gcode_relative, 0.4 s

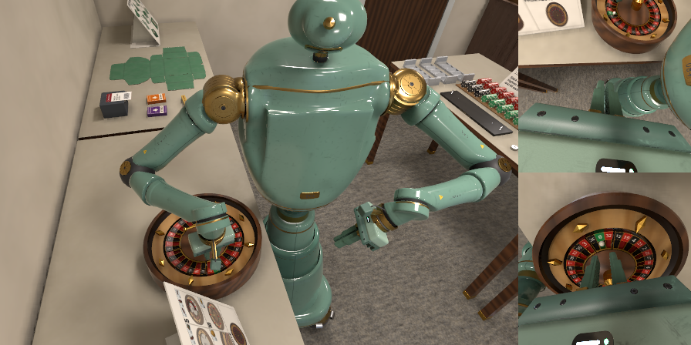R 261 -299 947, -19 -6 -98, 31 -95 0, 19. L 309 44 1022, -9 -65 -75, -99 15 0, 4. Base. Camera 793 -250 1754, -72 11 -68, 12 99 3

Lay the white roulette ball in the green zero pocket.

T1 G91 G1 X3.9 Y-7.9 Z20.3 A0.4 B-1.3 C0.8 S53.0
T2 G91 G1 X-0.1 Y0.1 Z-0.5 A0.0 B0.0 C0.0 S42.3
